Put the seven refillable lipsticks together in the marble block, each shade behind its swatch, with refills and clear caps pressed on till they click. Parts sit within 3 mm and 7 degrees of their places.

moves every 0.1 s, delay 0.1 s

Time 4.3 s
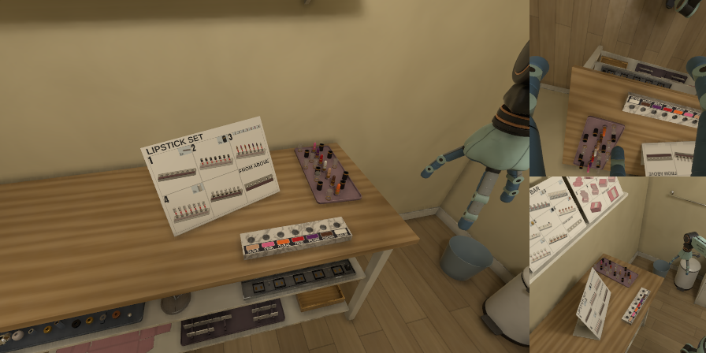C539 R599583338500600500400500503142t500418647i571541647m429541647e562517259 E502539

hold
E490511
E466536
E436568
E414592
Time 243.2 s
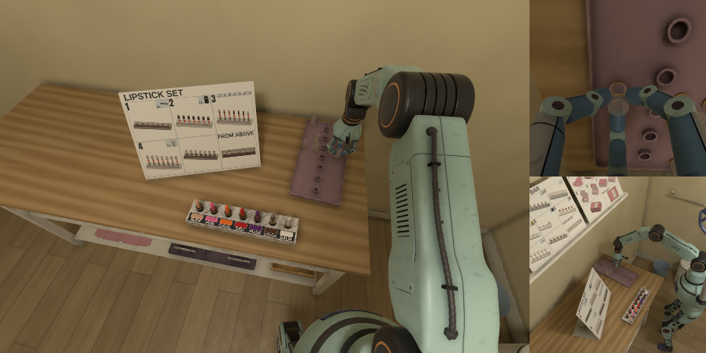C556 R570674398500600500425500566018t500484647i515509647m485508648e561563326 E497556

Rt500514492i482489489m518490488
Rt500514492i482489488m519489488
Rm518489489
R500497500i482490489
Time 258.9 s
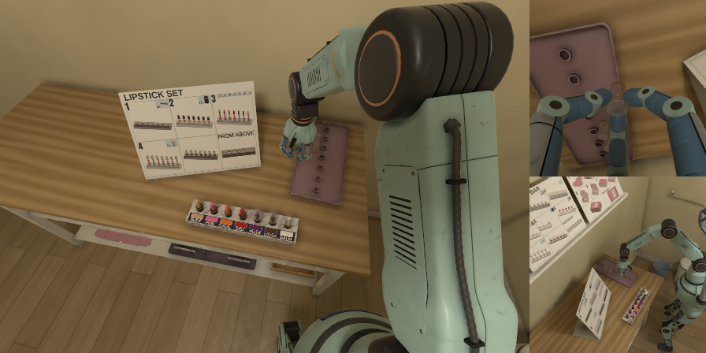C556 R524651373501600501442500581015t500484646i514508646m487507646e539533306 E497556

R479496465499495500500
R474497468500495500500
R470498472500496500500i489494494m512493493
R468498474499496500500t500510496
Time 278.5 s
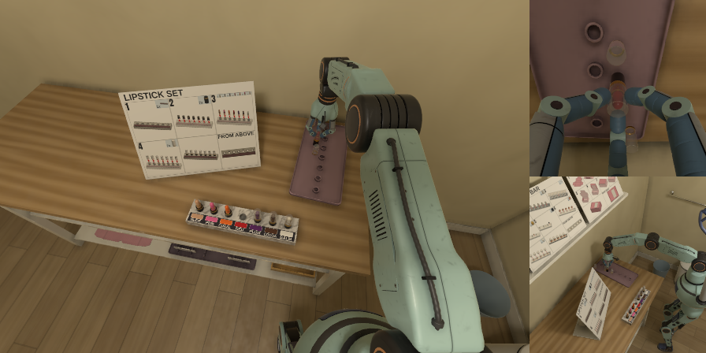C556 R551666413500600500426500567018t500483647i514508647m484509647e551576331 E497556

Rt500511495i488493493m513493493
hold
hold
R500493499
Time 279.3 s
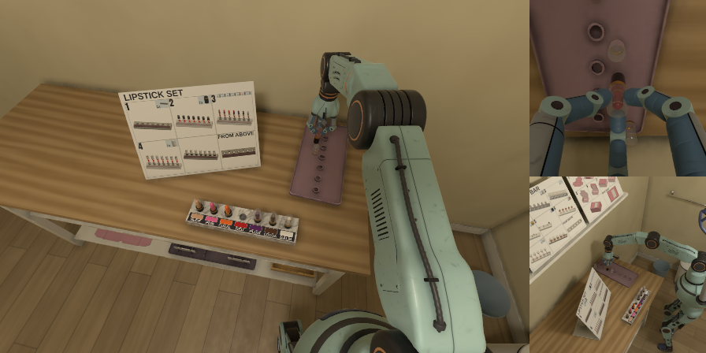C556 R551661413500600500426500567016t500484646i513508646m486508646e551573330 E497556

R497464495
R491472485499500500500
R485482476
R481490468
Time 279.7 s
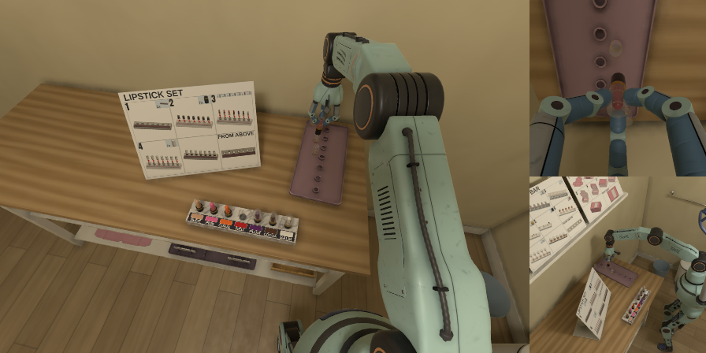C556 R549647410500600500426500567016t500485646i513508646m486508646e550562326 E497556

R479495464t500511494i486492492m514491492
R478497462t500513494i484491491m516490491
R478497463t500514492i483490489m518489489
R477497463t500514493
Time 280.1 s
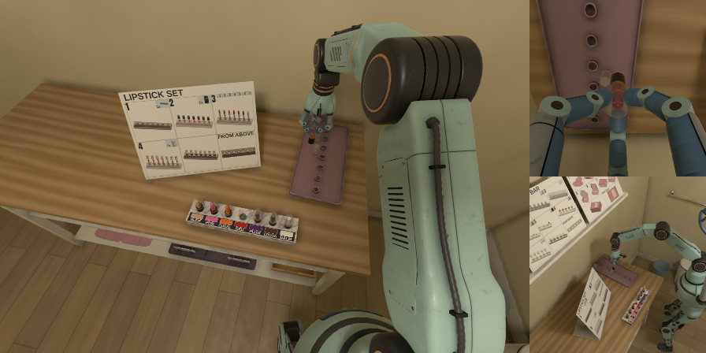C556 R540645395501600500426500567016t500485646i513508646m486508646e546544316 E497556

R478497462
R478496462
R478496462
R478497463t500511494i486492491m515491491
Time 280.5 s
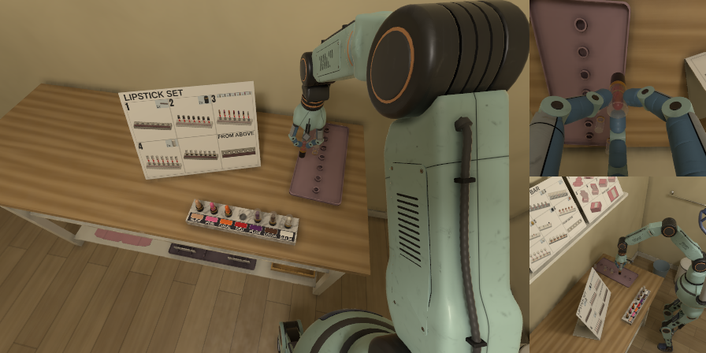C556 R530643378501600500426500567015t500485646i513508646m486508646e542533307 E497556

R477497464t500510495i488493493m513492493
R475497465t500509496i489493494
R473497467t500510495i488493493
R470497470t500512494i486492492m515491491
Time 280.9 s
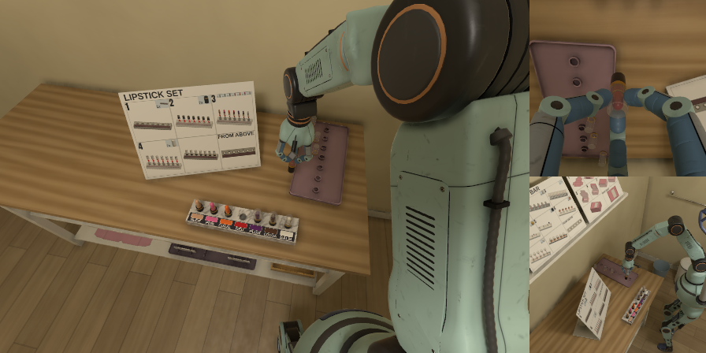C556 R520642362501600500426500567016t500485646i513508646m486508646e538525297 E497556

R467498473t500513494i485492491m516491491
R466498474t500514493i483490490m518490489
R466498473
R465498473
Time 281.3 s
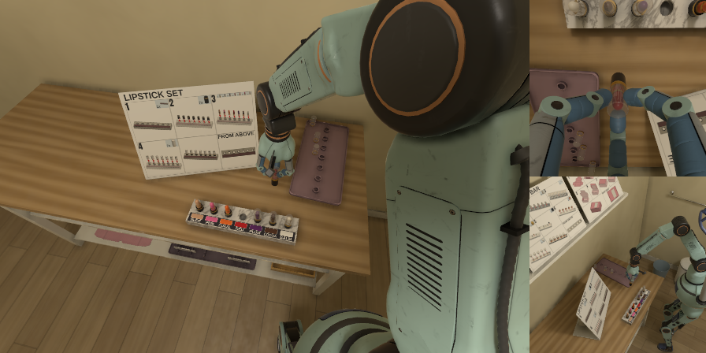C556 R506641350501600500426501567015t500485646i513507646m486508646e533521290 E497556

R465499473
R465499474t500512494i485492492m515491492
R467502476t500510495i487493493m513492493
R475511482t500509496i488494494m512493494
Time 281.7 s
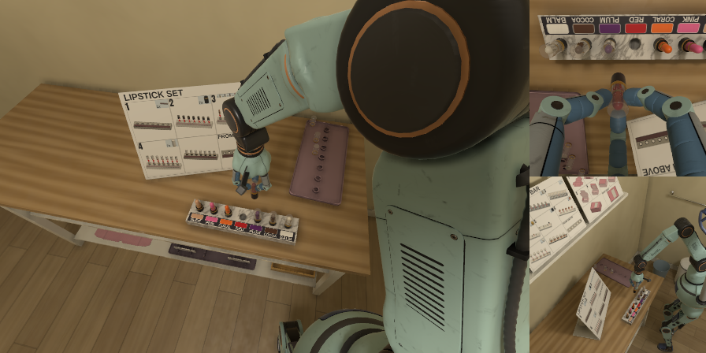C556 R491640338501600500426501567015t500485646i514507646m486508646e527519285 E497556

R484522488t500510495i487493493m513492493
R493529494t500511495i486493492m514491492
R498531499t500512494i485492491m515491491
R500528500t500513493i484491490m517490490
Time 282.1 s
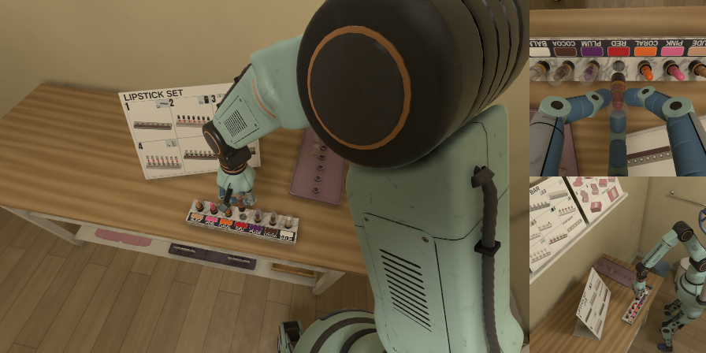C556 R483649332501600500426501567016t500485646i513508646m486508646e521523287 E497556

R501522500t500514493i483490490m518490489
R500513500
R500507500
Rt500511494i486492492m515491491
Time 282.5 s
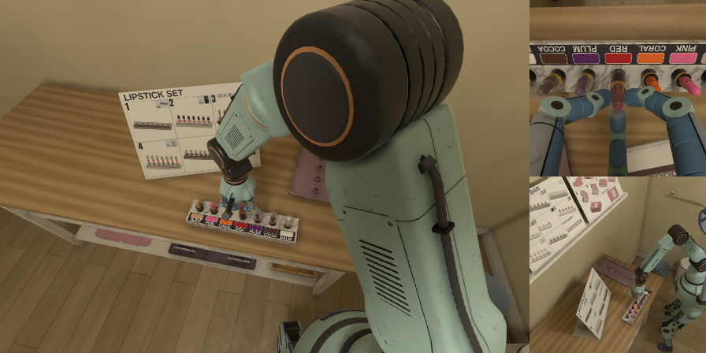C556 R483658332501600499426501567015t500485646i513508646m486508646e518527292 E497556

Rt500509496i488494494m512492494
R500500500
Rm512493493
Rm513493493
